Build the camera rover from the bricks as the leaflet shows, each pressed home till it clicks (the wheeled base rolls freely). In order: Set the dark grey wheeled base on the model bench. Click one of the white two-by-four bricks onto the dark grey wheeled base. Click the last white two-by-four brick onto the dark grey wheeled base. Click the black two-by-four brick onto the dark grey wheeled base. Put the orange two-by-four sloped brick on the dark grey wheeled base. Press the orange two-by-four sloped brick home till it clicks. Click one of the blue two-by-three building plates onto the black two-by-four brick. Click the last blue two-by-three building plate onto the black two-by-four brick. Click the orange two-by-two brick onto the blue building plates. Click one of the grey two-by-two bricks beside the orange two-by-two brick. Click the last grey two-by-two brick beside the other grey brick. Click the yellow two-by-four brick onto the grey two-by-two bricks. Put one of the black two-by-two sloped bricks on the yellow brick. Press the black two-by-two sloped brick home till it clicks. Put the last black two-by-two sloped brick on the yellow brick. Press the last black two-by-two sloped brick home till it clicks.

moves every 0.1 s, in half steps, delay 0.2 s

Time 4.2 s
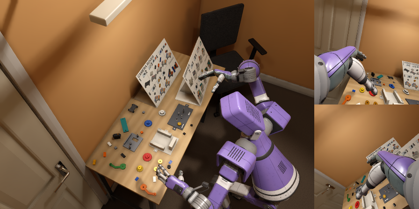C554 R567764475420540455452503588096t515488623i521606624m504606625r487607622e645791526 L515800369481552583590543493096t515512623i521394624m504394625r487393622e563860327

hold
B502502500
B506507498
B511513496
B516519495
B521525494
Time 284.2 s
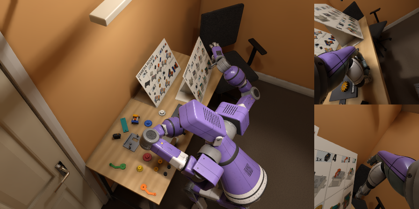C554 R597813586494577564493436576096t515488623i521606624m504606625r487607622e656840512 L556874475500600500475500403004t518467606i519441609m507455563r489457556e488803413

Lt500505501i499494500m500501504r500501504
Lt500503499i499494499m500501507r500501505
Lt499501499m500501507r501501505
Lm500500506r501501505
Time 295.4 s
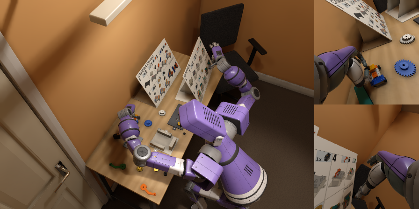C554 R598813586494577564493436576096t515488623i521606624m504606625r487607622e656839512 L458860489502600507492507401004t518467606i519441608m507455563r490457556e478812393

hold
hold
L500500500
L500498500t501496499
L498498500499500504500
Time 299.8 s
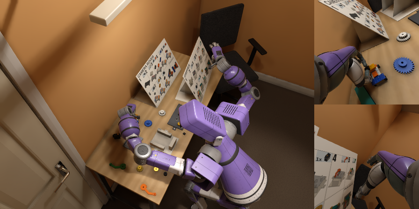C554 R597813586494577564493436576096t515488623i521606624m504606625r487607622e656839512 L458860489499600504485504401006t519469607i519440608m507455563r490457556e479812395

Lt499501500i499496500m500501506r500502506
Lt499500500m500500506r500503507
Lm500500506r500501506
Lm500501505r500500504
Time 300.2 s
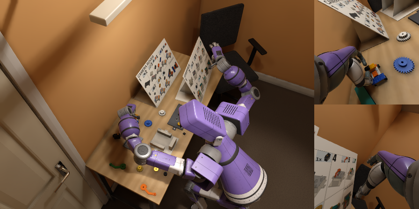C554 R597813586494577564493436576096t515488623i521606624m504606625r487607622e656839512 L458861489499600504485504401012t518472607i519435608m507456566r490458559e479812395

Lm500501504
hold
Lr500500501
L500498500
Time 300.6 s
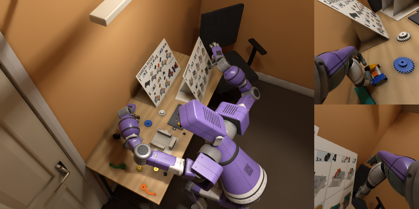C554 R597813586494577564493436576096t515488623i521606624m504606625r487607622e656839512 L458860489499600504485504401011t518472607i518434608m507457573r490459565e479812395

L500494500
L500486500
L500474500e502482502
L498470502e503480507
L494474501
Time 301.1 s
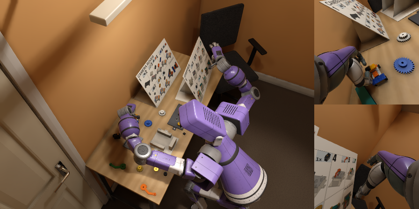C554 R597813586494577564493436576096t515488623i521606624m504606625r487607622e656839512 L458859489499600504485504401011t518472607i518434608m507457574r490459566e479811395

L494482501
hold
hold
hold
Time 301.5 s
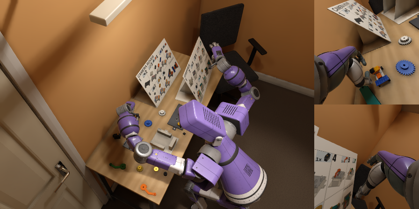C554 R597813586494576564493436576096t515488623i521606624m504606625r487607622e656840512 L457854489499600504485504401011t518472607i518434608m507457574r490459566e480808396

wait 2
L500496500
L498492500500494500500
L498494500500474500500
L500498500500452498500
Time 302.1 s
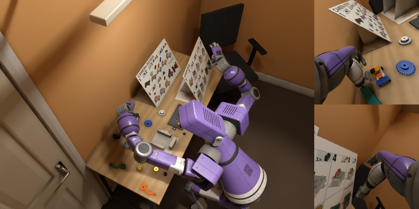C554 R597813586494577564493436576096t515488623i521606624m504606625r487607622e656840512 L457853489499600504485504401011t518472607i518434608m507457574r490459566e480808396

L500500500500434498500e510436480
L500500500500424498500
L502498500501420496500
L502500500501418496500e529444527
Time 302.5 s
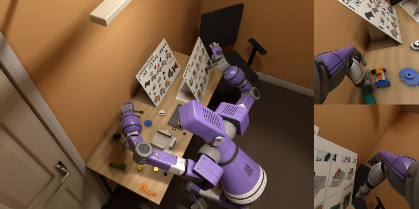C554 R597813586494577564493436576096t515488623i521606624m504606625r487607622e656840512 L457853489499600503517504402011t518472607i518434608m507457574r490459566e480800393

L500500500501416496500e520476533
L500500502501408496500e512506539
L500502502500402498500
L500500502500414498500e522510560
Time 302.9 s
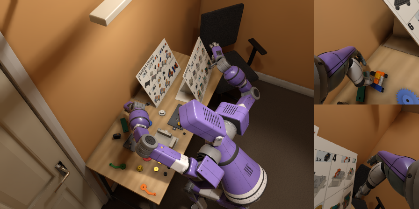C554 R598813586494577564493436576096t515488623i521606624m504606625r487607622e656840512 L457852489500600503570503428011t518472607i518434608m507457574r490459566e486789397

L504498501500434500500e514524552
L512502492497460503500e504522528
L517502487494486509500e500508508
L514500491494498507500
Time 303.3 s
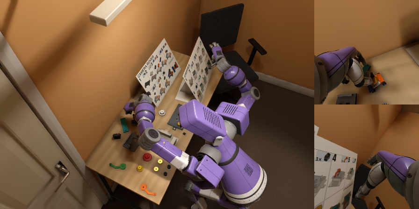C554 R598813586494577564493436576096t515488623i521606624m504606625r487607622e656840512 L457852489499600504598502482011t518472607i518434608m507457574r490459566e489792408

hold
hold
hold
Li499500500
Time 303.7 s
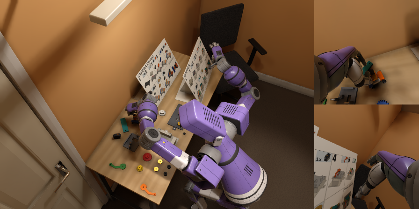C554 R598813586494577564493436576096t515488623i521606624m504606625r487607622e656839512 L459852488494600501599506488011t518472607i518434608m507457574r490459566e489793409

Lt513494502i499492503m499500506r500501501
Lt535477500i499467510m498490531r500500518
Lt545459489i503442502m497447550r497477546
Lt533447475i508440487m498403528r493426546
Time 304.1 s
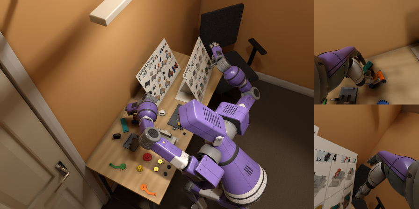C554 R597813586494577564493436576096t515488623i521606624m504606625r487607622e656839512 L459852488495600501599506488011t526468609i517429611m506457579r490460568e489793409

Lt506447467i508462483m500405492r493400511
Lt490463475i506485489r496424484
Lt492485488i503494494m501489492r500477488
Lt500502502i498507507m500508507r500499498
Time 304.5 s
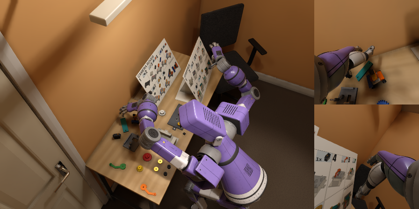C554 R597813586494577564493436576096t515488623i521606624m504606625r487607622e656839512 L459852488495600501599505488032t568406580i524362603m504356611r483373613e489793409

Lt498515511i492536524m499549521r501523513
Lt488528514i491570527m500589499r504570508
Lt475538508i495574514m502586465r507591473
Lt466542495i500553500m503550450r505564452
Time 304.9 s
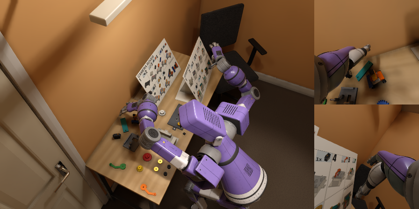C554 R597813586494577564493436576096t515488623i521606624m504606625r487607622e656839512 L459852488495600501599505488008t559408583i519383619m503386625r483378614e489793409

Lt477528493i501526496r503523459
Lt486517496i501509498
Lt496503498m500500497r500501493
Lt498502498r500500496
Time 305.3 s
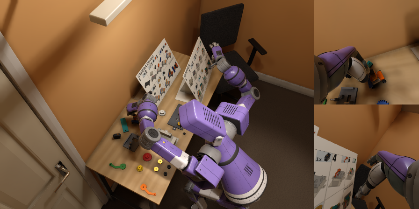C554 R597813586494577564493436576096t515488623i521606624m504606625r487607622e656839512 L459852488495600501599505488000t525452582i517449626m506456576r490460572e489793409

Lt498501499i500502499m500500499r500500497
hold
Lt499501500
Li500501500
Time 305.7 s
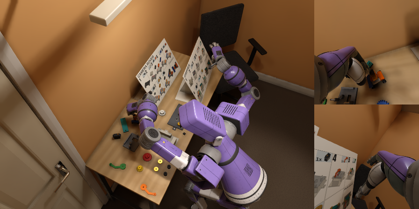C554 R597813586494577564493436576096t515488623i521606624m504606625r487607622e656839512 L459852488495600501599505488000t521455581i517452624m506456575r490460566e489793409

Li500502500
L500500498i500500501
L502500498e495508495
L502502498e493514496
Le493514494
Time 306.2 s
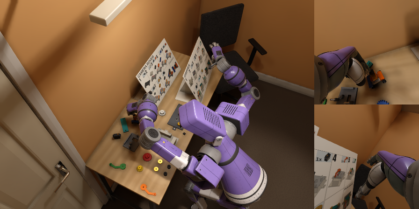C554 R597813586494577564493436576096t515488623i521606624m504606625r487607622e656839512 L459852487495600501599505488000t521456581i517453624m506457574r490460566e489793409

L498504500
L498504500
L500506500
L502508500
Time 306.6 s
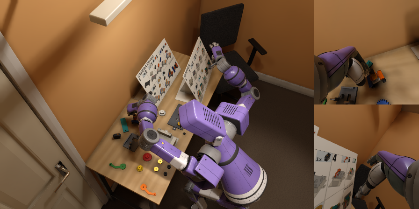C554 R597813586494577564493436576096t515488623i521606624m504606625r487607622e656840512 L459853487495600501599505488000t521456581i517453624m506457574r490460566e488795408

L502510500
L504514499
L506518499
L506522499
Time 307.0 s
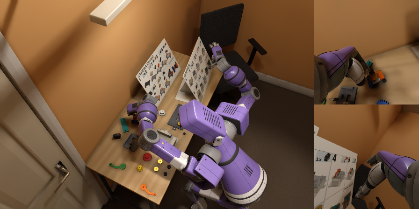C554 R598813586494577564493436576096t515488623i521606624m504606625r487607622e656840512 L459853487494600501599506488000t521456581i517452624m506457574r490460566e488796408

L506528499
L506532499
L506532499i500499500
hold
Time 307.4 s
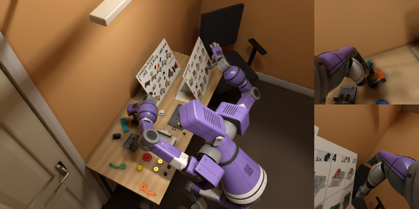C554 R598813586494576564493436576096t515488623i521606624m504606625r487607622e656840512 L460854487493600502599507488000t521456581i517452625m506457574r490460566e488796408

hold
Li499499500
hold
hold
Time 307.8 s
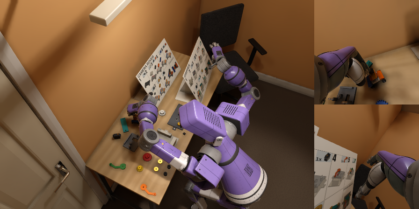C554 R598813585494576564493436576096t515488623i521606624m504606625r487607622e656840512 L460854487493600502599508489000t521456581i517453624m506457574r490460566e488796408

hold
L504524499
L504518499
L502512500
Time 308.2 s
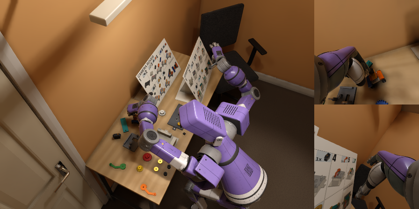C554 R598813585494576564493436576096t515488623i521606624m504606625r487607622e656840512 L460854487493600502599508489000t521456581i517453624m506457574r490460566e488796408

L500506500
L500502500
L500500500
L500494500
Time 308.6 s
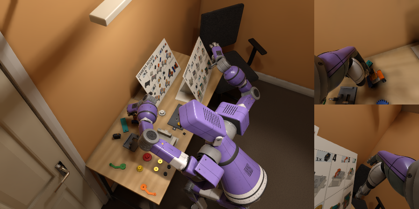C554 R598813586494577564493436576096t515488623i521606624m504606625r487607622e656840512 L459854487494600501599506488000t521456581i517453624m506457574r490460566e488796408

L500490500
L500488492i500499500
L498492481
L498496481i500499500
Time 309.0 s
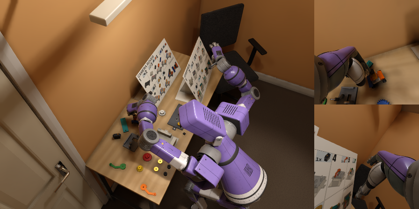C554 R598813586494577564493436576096t515488623i521606624m504606625r487607622e656840512 L459852487495600501599506488000t521456581i518454624m506457574r490460566e488796408

L499498487i500499500
hold
L498500498i500499500
hold
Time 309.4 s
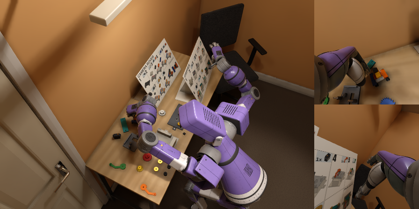C554 R597813586494577564493436576096t515488623i521606624m504606625r487607622e656840512 L459851484495600501599506488000t521457580i518455623m506457574r490460566e486795405

Li500499500
L500500500
hold
Li500499500
hold
Li499495502
Lt500498507i498487504
Lt499506527i497469505
Lt496530541i498454501
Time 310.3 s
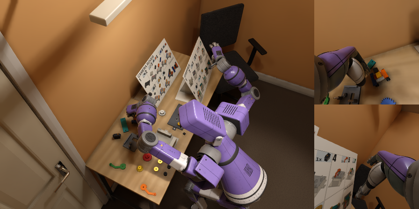C554 R597813586494577564493436576096t515488623i521606624m504606625r487607622e656840512 L459851484495600501599505488000t521457581i518455624m506457574r490460566e486795405

Lt495553533i499454497
Lt496546515i500468495
Lt498527500
Lt499510498i500494498
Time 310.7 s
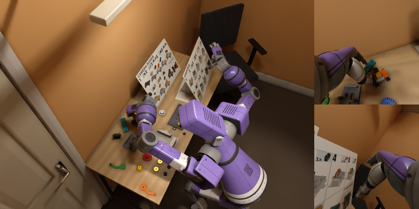C554 R597813586494577564493436576096t515488623i521606624m504606625r487607622e656840512 L459851484495600501599505488036t517484623i515411628m506457574r490460566e486795405

hold
hold
L509484498500506500500t500494501i500502500
L522470494500516500500t500488501i500507501
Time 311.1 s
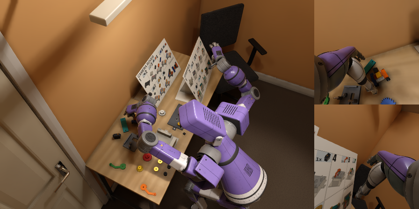C554 R597813586494577564493436576096t515488623i521606624m504606625r487607622e656840512 L459851484495600501599505488071t515512623i515396624m506457574r490460566e486795405

L539468490498528500500t500486501i500511501e498472469
L552478486496540499500t500488495i500508499e495476458
L563486485498548500500t500488489e490484449
L571492484498554498500t501488484i500506490e489490447
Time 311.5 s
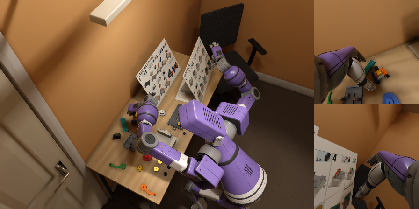C554 R597813586494577564493436576096t515488623i521606624m504606625r487607622e656840512 L464847482495600501597506477055t515501624i515406627m506457574r490460566e486791400

L573498483497556497500t501490487i500511482
L573500483497556497500t501488493i501510485
L576506481497556497500t501490498i501510492
L573508483498556498500t500495499i501510498
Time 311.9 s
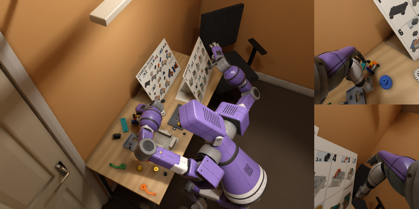C554 R597813586494576564493436576096t515488623i521606624m504606625r487607622e656839512 L478844479495600501581505442032t516485609i515418616m506457574r490460566e484789390

L571510482498554498500t501495499i501506499e493510468
L573512483497556497500i501505500e495506474
L573514483497556497500t500501500i500504500e494512480
L573516483499556496500t500500501i500503500e493516484
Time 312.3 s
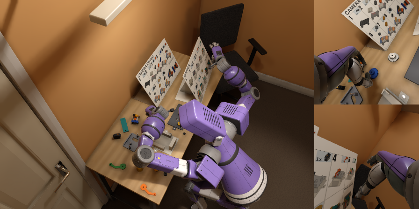C554 R597813586494577564493436576096t515488623i521606624m504606625r487607622e656840512 L494846474496600501550503414017t517475606i517430608m506457574r490460566e481791382

L573520483499554496500t500499500
L573522483498556498500t500497498i501505498m500500499r500500499
L571524482498556498500t500499500i500501500m500499500r500499500
L571524482498554498500m500500501
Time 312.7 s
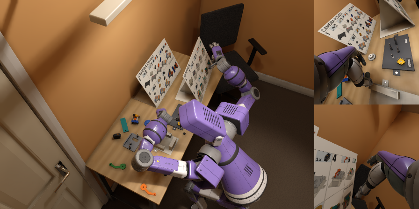C554 R597813586494577564493436576096t515488623i521606624m504606625r487607622e656839512 L510849470497600501510501401014t517474607i517433608m506457574r490460566e480794378

L573530483498556498500t500500501m500500501e495520515
L575534483498556498500i500499500
L567538484498550498500r500501500
L558540486498544498500
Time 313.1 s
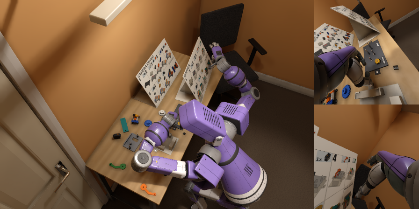C554 R597813586494577564493436576096t515488623i521606624m504606625r487607622e656840512 L526855466498600501469500405012t517472607i517435608m506457575r490459566e479798380

L545542489498534498500
L530538494500522498500
L515528497500512498500
L507518497
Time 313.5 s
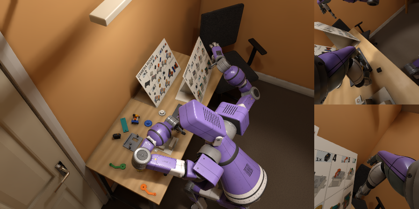C554 R597813586494577564493436576096t515488623i521606624m504606625r487607622e656840512 L539864463499600500440500420012t517472607i518434608m506457575r490460566e478805387

hold
L500502500
hold
hold
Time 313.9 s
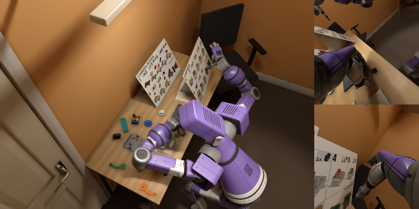C554 R597813586494577564493436576096t515488623i521606624m504606625r487607622e656840512 L541868462500600500435500424012t517472607i518434608m506457575r490460566e478808388

hold
L503506495500502500500
L508512490e498502498
L511516486500502500500e498502498
L511516488500502500500e500502500
L506518493500502500500
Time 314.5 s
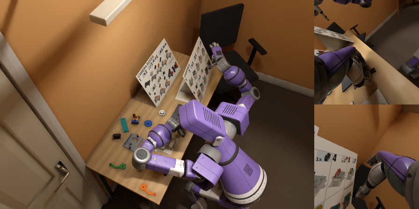C554 R597813586494577564493436576096t515488623i521606624m504606625r487607622e656840512 L542869461500600500435500424012t517472607i518434608m506457575r490460566e477809388

L500520498
L500516500
L500510500
L500506500
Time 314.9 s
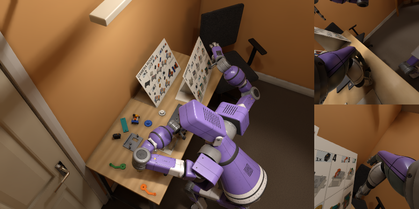C554 R597813586494577564493436576096t515488623i521606624m504606625r487607622e656840512 L543873459500600500434500425012t517472607i518434608m506457575r490460566e477810388

hold
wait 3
L500500500t500495500i500504501
L500498498
Li500505500
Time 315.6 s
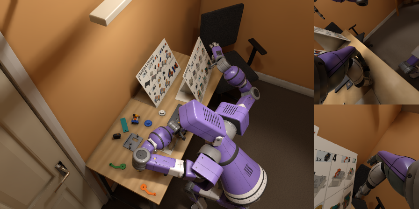C554 R597813586494577564493436576096t515488623i521606624m504606625r487607622e656840512 L543874459500600500434500425011t517472606i518434607m506457575r490460566e477811388

Lt500498500i501505500
Li501505500
Lt500503499i500501499
Lt500500498i500502498m500500499r500500499
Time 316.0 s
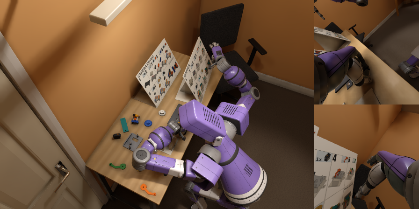C554 R597813586494577564493436576096t515488623i521606624m504606625r487607622e656840512 L543874459500600500434500425004t517467607i518439608m506457575r490460566e477811388

L500500500t501496498i501504497m500500497r500500497
L500496500t501494498i501506497
L500492500m500500497r500500497
L500486500t500495498i501507497m500500497r500500497
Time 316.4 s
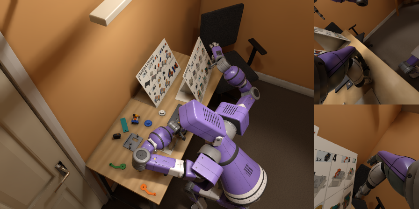C554 R597813586494577564493436576096t515488623i521606624m504606625r487607622e656840512 L543874459500600500434500425004t518468606i518441607m506456573r490460564e477811388

L500482500m500500497
L500482500m500500497r500500497
L500484500
L500490500m500500497r500499497
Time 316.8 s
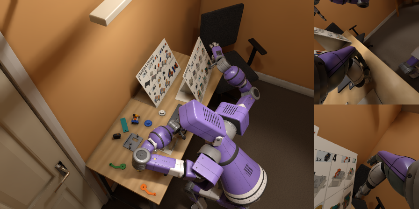C554 R597813586494577564493436576096t515488623i521606624m504606625r487607622e656840512 L543871459500600500434500425004t518467606i518441608m506456569r490460561e477810388

hold
Lm500500497r500499498
hold
L500498500
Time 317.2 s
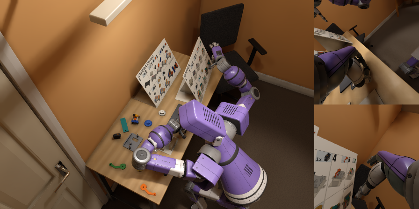C554 R597813586494577564493436576096t515488623i521606624m504606625r487607622e656840512 L543869459500600500434500425004t518467606i518441608m506456565r490459557e477808387

L496482501m500499498r500498499
L487464503502498500500
L469450510514494503500e499480465
L448446514525490505500e498484442
L429446518535486507500e498490424
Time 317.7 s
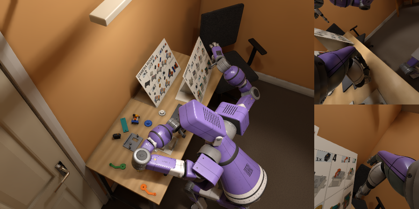C554 R597813586494577564493436576096t515488623i521606624m504606625r487607622e656840512 L542865460500600501434501425004t518467606i518441608m506455563r490457556e477807386

L418452521541484511500e500504424
L409458526538482514500
L404466529532482515500
L402472530522480511500
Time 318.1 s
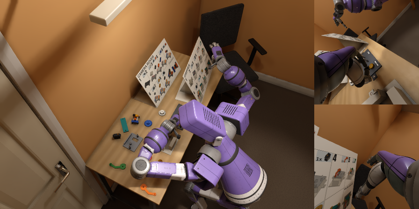C554 R597813586494577564493436576096t515488623i521606624m504606625r487607622e656840512 L528854465494597525441516421004t518467606i518440608m506455562r490457556e477805371

L401476532515480507500e502502482
L398482536505480503500
L398484536497480497500
L394488539488480491500
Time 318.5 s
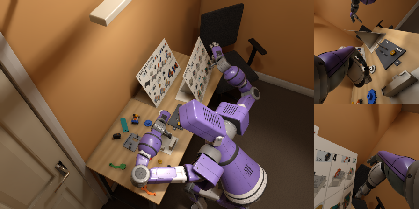C554 R597813586494577564493436576096t515488623i521606624m504606625r487607622e656840512 L506847472482590540451527417004t518467606i518440608m506455562r490457556e477807364

L394496539483480486500
L396504539476482479500e496498567
L396510539471482471500e501500584
L409520534472484469500
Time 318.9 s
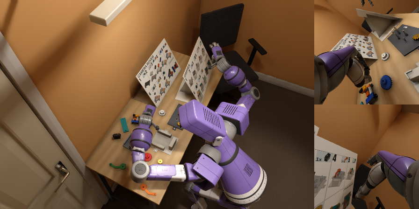C554 R597813586494577564493436576096t515488623i521606624m504606625r487607622e656840512 L483845480482594530465522409004t518467606i518440608m506455562r490457556e476807371

L424530529475486472500
L449536518485492485500
L471538510495494495500
L487528503
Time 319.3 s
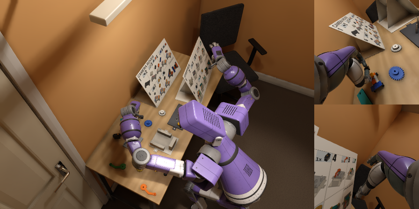C554 R597813586494576564493436576096t515488623i521606624m504606625r487607622e656840512 L464849487502600508479508403004t518467606i518440608m506455562r490457556e478810390

L496516501
hold
hold
hold
